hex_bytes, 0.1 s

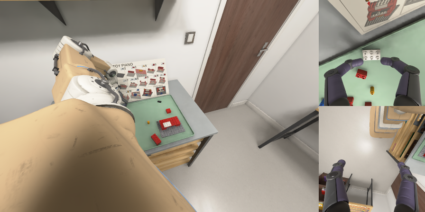R 333 194 -109, 0 100 0, -53 0 85, 126, tips 0 -74 146, 0 74 147. L -298 583 559, -1 100 -1, 100 0 -8, 37, tips 0 27 130, 0 -27 130. Base. Head 58 46. Camera 613, 0 72 69, 100 0 0

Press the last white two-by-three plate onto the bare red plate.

800800800800800800000800800800800800800800800800800800800B3F800800800800800800800800800800800
